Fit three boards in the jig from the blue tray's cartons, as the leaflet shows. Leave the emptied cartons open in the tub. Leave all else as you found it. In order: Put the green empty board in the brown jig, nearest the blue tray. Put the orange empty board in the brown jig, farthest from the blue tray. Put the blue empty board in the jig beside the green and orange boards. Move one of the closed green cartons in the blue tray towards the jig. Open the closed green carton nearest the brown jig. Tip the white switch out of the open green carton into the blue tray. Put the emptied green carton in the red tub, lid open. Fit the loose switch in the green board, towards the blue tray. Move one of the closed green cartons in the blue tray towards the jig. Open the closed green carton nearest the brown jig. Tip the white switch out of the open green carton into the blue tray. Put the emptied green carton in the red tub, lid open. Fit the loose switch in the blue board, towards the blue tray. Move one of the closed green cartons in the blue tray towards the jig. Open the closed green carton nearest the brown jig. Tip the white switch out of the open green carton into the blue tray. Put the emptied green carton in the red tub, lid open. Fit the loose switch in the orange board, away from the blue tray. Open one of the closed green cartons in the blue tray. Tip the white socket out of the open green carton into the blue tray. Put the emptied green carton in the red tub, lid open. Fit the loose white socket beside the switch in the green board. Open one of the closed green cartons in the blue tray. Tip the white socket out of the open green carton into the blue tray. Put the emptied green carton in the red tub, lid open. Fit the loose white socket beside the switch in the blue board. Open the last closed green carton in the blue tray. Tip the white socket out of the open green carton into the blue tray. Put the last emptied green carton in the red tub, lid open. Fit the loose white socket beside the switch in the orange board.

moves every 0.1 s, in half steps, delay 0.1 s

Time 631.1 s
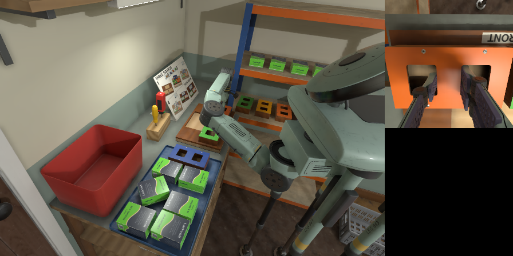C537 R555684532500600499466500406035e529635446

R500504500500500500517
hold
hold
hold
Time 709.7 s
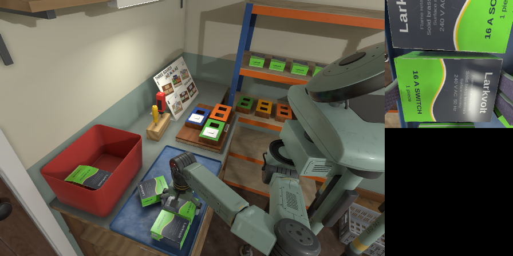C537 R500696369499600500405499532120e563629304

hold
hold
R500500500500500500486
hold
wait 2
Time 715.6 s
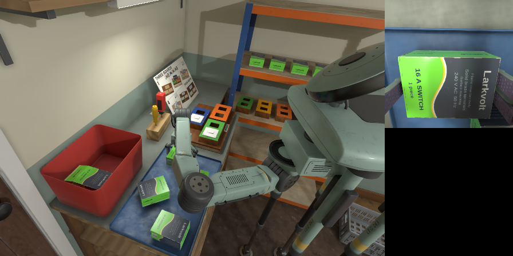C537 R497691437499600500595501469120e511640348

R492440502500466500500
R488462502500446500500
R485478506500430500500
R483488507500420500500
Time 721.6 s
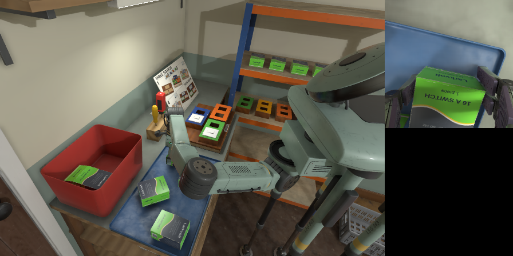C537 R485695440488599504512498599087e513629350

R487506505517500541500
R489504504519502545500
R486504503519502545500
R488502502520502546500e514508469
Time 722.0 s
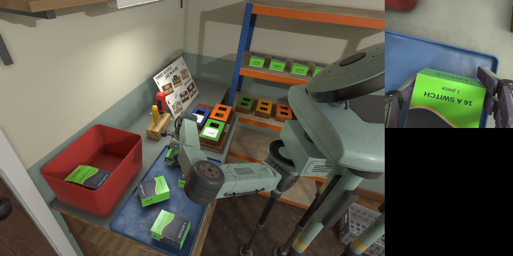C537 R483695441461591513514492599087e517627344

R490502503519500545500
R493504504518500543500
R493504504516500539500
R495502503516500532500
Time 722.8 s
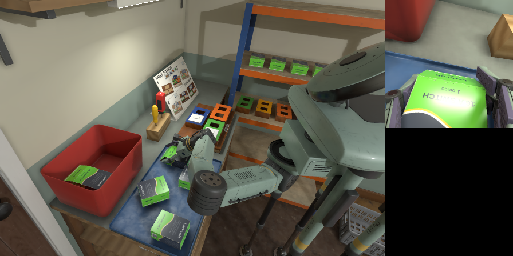C537 R480694442428565524519486597085e518630340

hold
hold
hold
hold
R500500500500500500500
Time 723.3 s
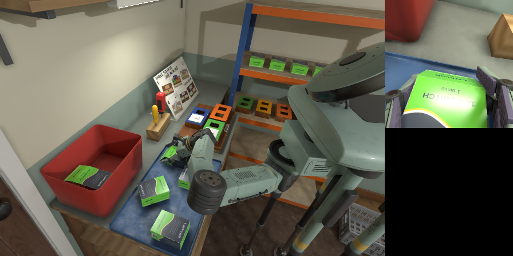C537 R480694442428565524519486597085e518630340

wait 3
R500500500500500500514
R500500500500500500513
hold
hold
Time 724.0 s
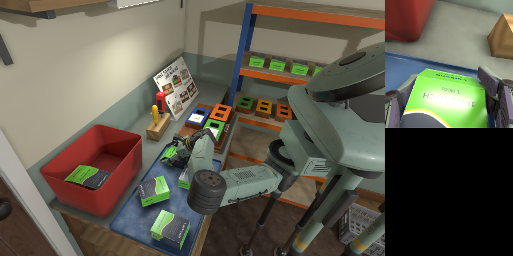C537 R480694442428565524519486597095e518630341

hold
hold
R500500500498504501500
R502502499483520503500e507492496
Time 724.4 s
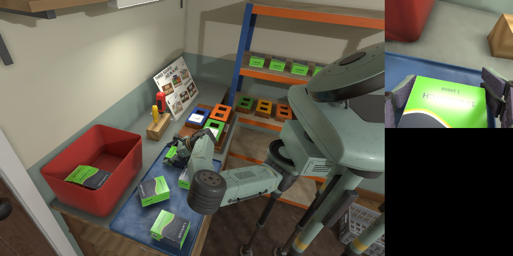C537 R480694442428565524520486597098e518630340

R507506496470528496500e506496494
R515506494470522476500e505488501
R521502493474510455500e497504502
R526498492477504444500e488514511
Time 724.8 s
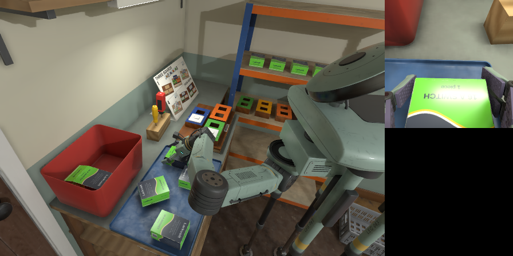C537 R482695441438576521533501594098e518629340

R530500492480502440500e483514523
R529498490480500440500e481506532
R526498492482500448500
R517498497488500468500
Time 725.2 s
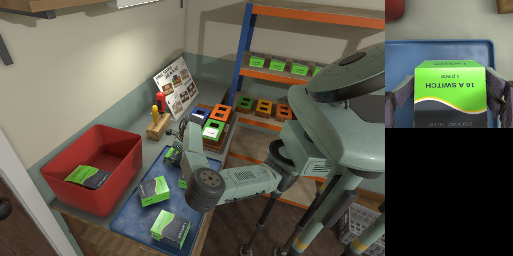C537 R488695439474596510535500594098e515631345

hold
hold
hold
R497500499500498500479
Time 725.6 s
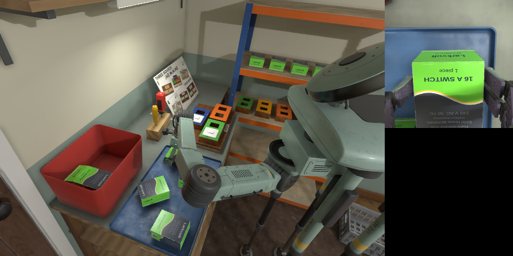C537 R489695439484598506535500594098e514631346

hold
R500500500
hold
hold
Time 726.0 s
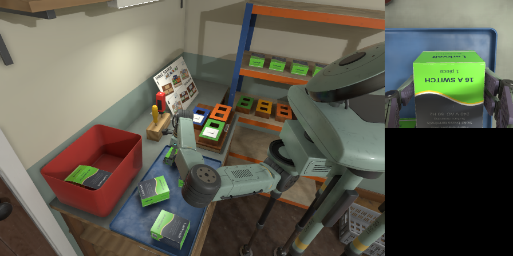C537 R489694439484598506534500594086e514631346

hold
R500502500500500500492
hold
R504496500497500495500
R520482498493500479500
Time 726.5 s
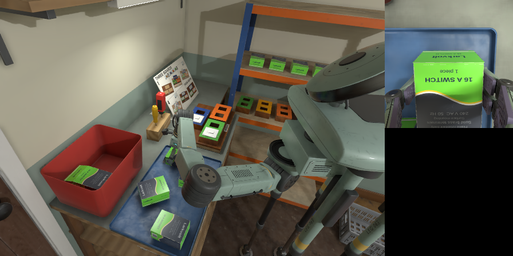C537 R489694439484598506534500594084e514631346

R539470496488500468500
R568468493487500466500
R583474492488500468500
R571482492487500466500
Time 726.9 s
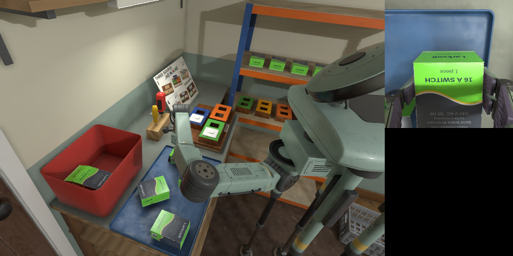C537 R499689438504600499534500594084e513629350

R548488495486500460500
R520492502482500453500
R499496505480500449500
R486496508481500446500e474514572
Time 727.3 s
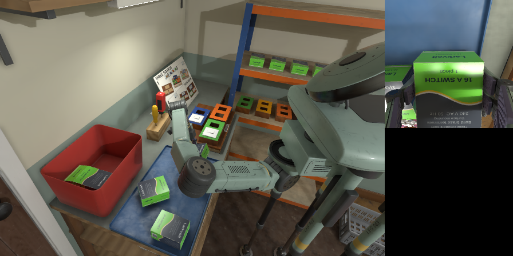C537 R508687438533594489534499594084e508633359

R485496506482500453500e482498570
R489496504490500474500e493490543
hold
R499500498500500500500
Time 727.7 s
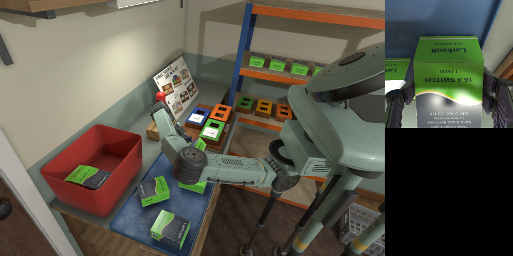C537 R505686439557580480534499594084e506633368

hold
hold
R500500500
hold
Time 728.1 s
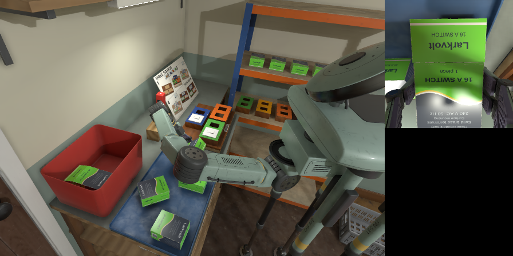C537 R505686439557580480534499594084e506633368

hold
hold
hold
R511486496
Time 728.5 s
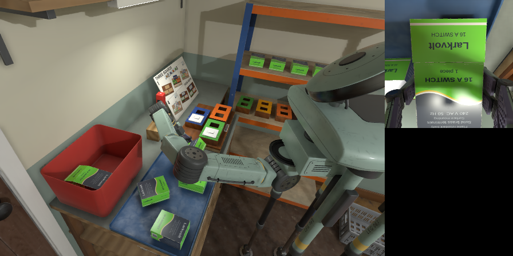C537 R505686439557580480534499594084e506633368

R525474491
R530466488
R528464489
R520458491502500503500
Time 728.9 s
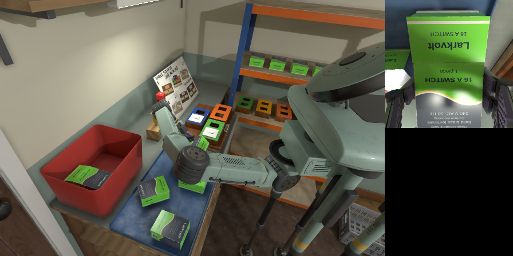C537 R510681437556580481534499594084e508629364

R509450492503500510500
R491438492507500524500
R470430492511500535500
R447418491516500544500
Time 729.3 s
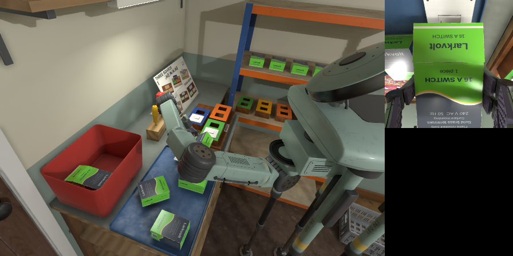C537 R510670435546587484534500594084e513619359

R430410490516500548500e533456469
R417402488516500548500e524472477
R414398487513500543500e523472487
R410392484512498537500
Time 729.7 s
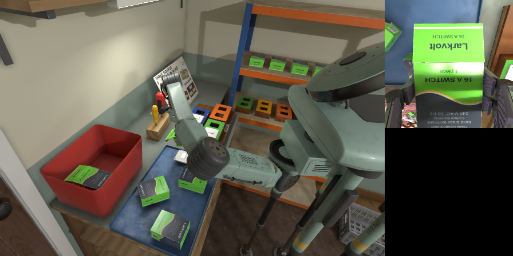C537 R495650433515599494534500594084e519611355

R412394483510498533500
R408400484512500532500
R402404485511500531500
R393424483510498529500
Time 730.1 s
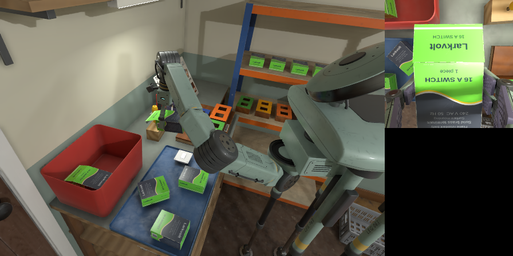C537 R477629429492600503533500594084e523604357

R382442482508498530500e492500523
R370464478510498529500e472526523
R370488478508500526500e470532524
R375520479506498519500
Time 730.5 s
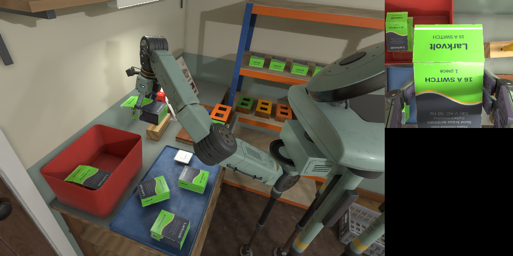C537 R453618425474596509532500595084e519607363

R391550482503498514500
R413586485503498510500
R430614490
R447630491
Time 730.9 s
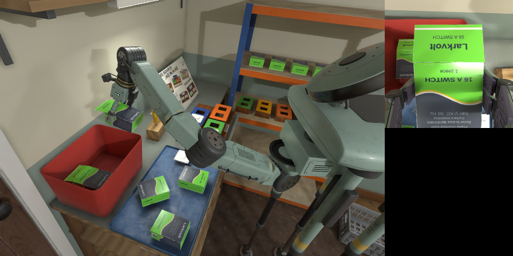C537 R432629421466593511531500595084e514616362

R457638493499500498500
R462636494499500494500
R465640495498500492500
R467636494498500488500
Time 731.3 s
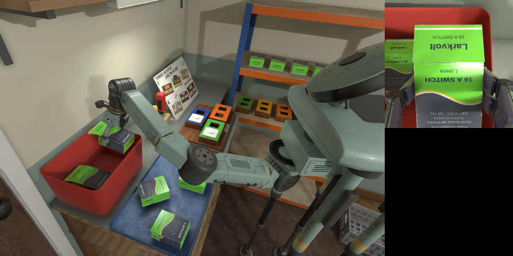C537 R423657419468594510531500595084e509629360

R468634493495500482500
R474620494494500481500
R482608497493500483500
R490586499494500490500
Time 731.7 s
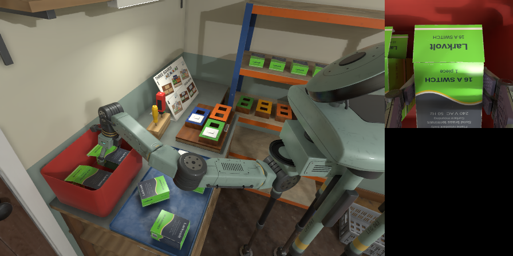C537 R417683418480598507531499595084e504641367

R496568498
R500536500
hold
hold
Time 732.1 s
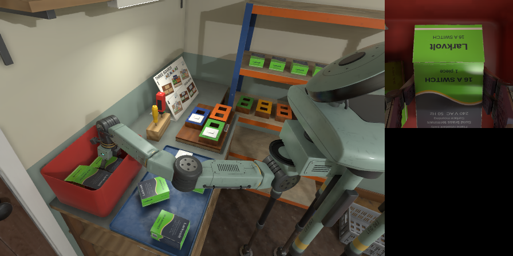C537 R416694418483598505530500595084e504645368

hold
R498502501500500500514
R498502501500500500510
hold
hold
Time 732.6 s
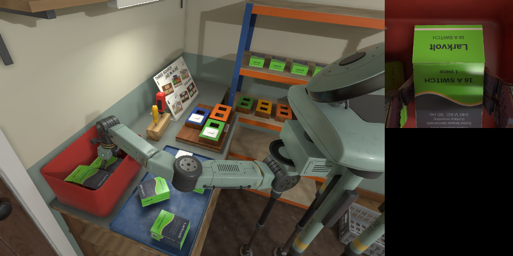C537 R416695418483598505531500595093e503645369

hold
hold
R500492500
R503454501
R503410501501500502500
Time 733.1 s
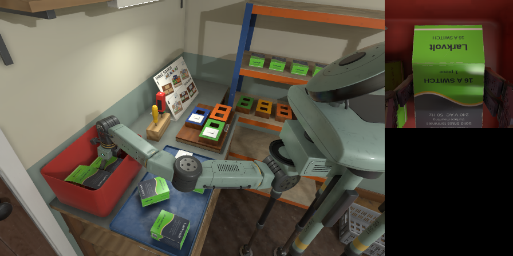C537 R416694418483598505531500595094e504643369

R508380502503500505500
R514374504503500510500
R522368506504500511500
R525366507504500511500
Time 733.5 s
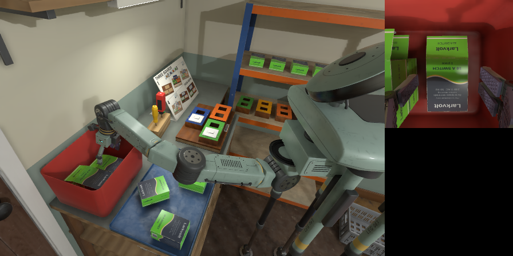C537 R418670418478597507531500595094e507631368

R527362507503500510500
R527362507502500508500
R533366509501500506500e519442526
R544374512501500506500
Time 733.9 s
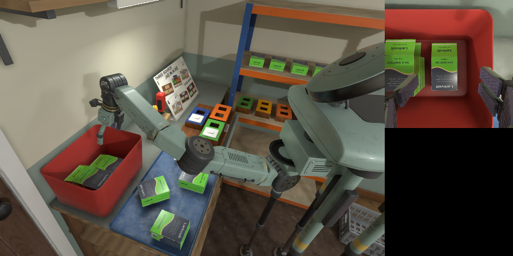C537 R424641420472595509531500595094e511618370

R563402517
R584428521502500503500
R603470526
R616506530
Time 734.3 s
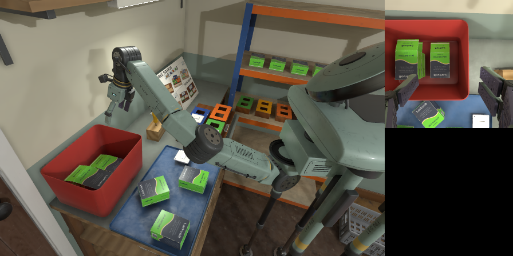C537 R438622424468594510531500595094e517610364

R619542531
R611566529499500494500
R602590525497502490500
R594606523496502489500
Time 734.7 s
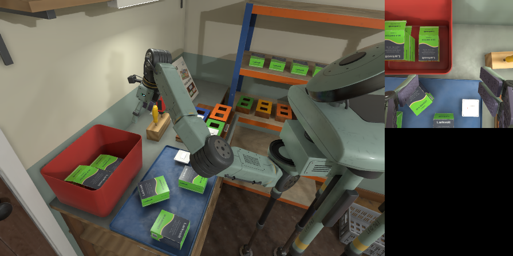C537 R461631430469594509531501595094e520612351

R588612521498500488500
R588616521498500485500
R586614522497502483500e482544489
R586614522495502480500e478544499
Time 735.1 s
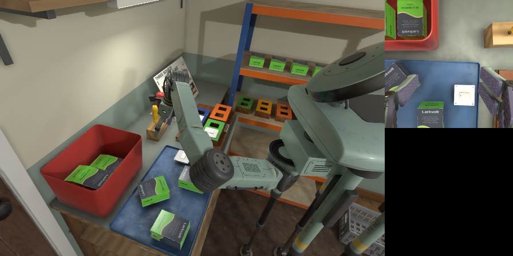C537 R479653435476597507531501595094e519619346

R583612520493500476500e475544509
R574604517491500473500
R562598515491500473500
R543580510494500478500
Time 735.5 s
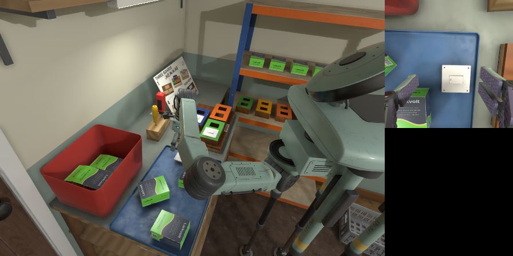C537 R495676439492600502531501595094e514628349

R524548505497500486500
R508518502
R500500500
hold
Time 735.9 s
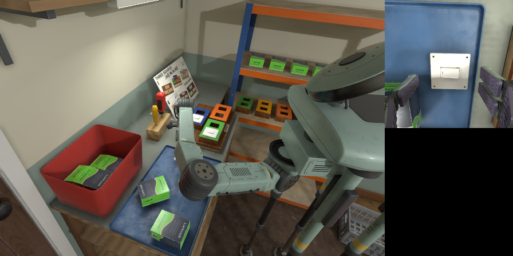C537 R500684440500600500531500595094e512631351

R500502500
R503518501500502500500
R503536501500504500500
R503544501
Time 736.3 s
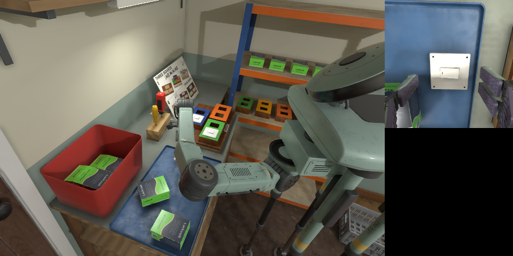C537 R500687440500600500532500595094e512632350

R503540501
R500524500
R500508500
R500500500
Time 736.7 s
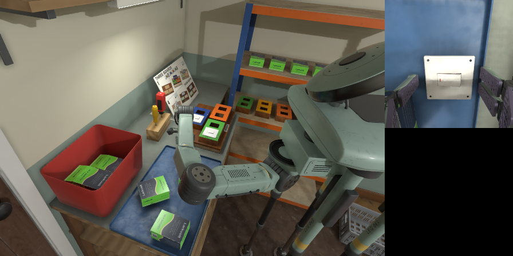C537 R500693440500600500533500594094e511635350

hold
R500500500500500500460
R500500500500500500460
R500500500500500500460
R500500500500500500460
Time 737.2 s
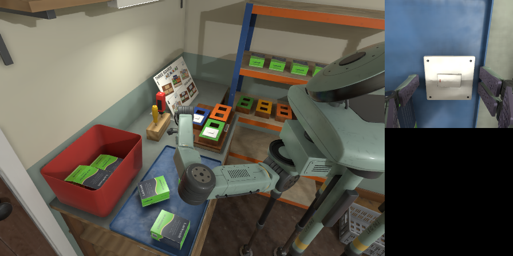C537 R500693440500600500533500594087e511635350

R500500500500500500460
R500500500500500500460
R500500500500500500490
R500500500500500500490
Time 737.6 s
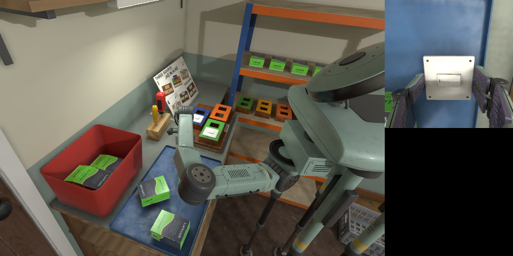C537 R500693440500600500533500594074e511635350

R500500500500500500490
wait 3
R503494505500502500500
R518466531501514502500
R536434562503528501500
R551420586504538502500
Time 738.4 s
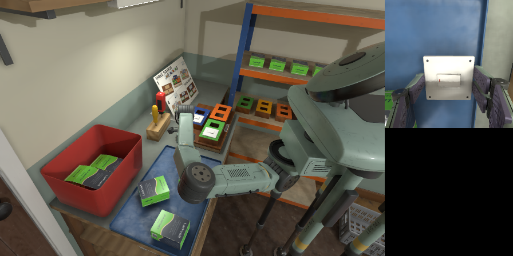C537 R503689444500600501539500592074e510632356

R557426596504544502500
R562434605504548502500
R564446608504550502500e489484610
R568460615505552504500
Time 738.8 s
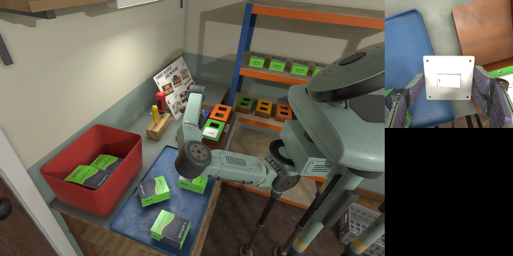C537 R514674464499600503566499575074e507626377

R568478615505552504500
R570490619505552504500
R571498621506554506500
R570502619506554506500
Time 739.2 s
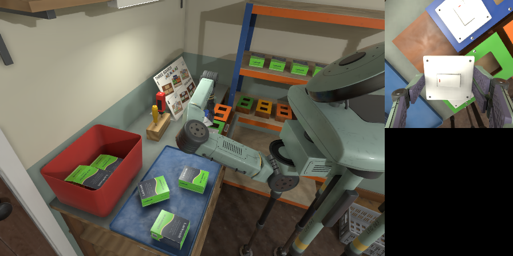C537 R529669489497600506589500545074e509624402

R571504621506554506500
R572506622506554506500
R572506622507554508500
R570506622505554509500
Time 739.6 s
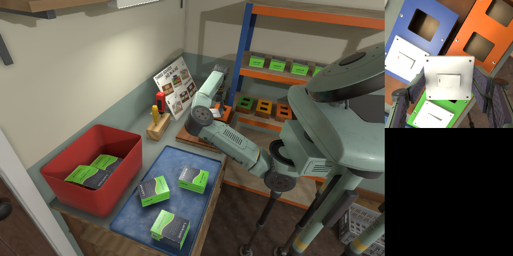C537 R543670514497599509600503508074e517626427

R568508618505554509500
R559516602505546509500
R548520583505536509500
R525516548505520504500
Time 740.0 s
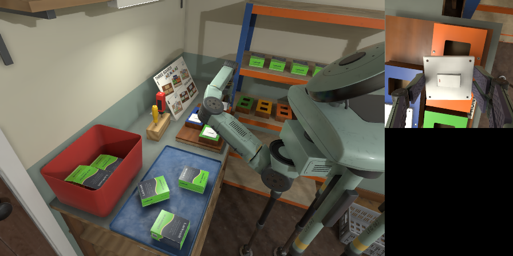C537 R556672536495599513596508473074e531629446

R507508517503508501500
hold
R497500499
hold
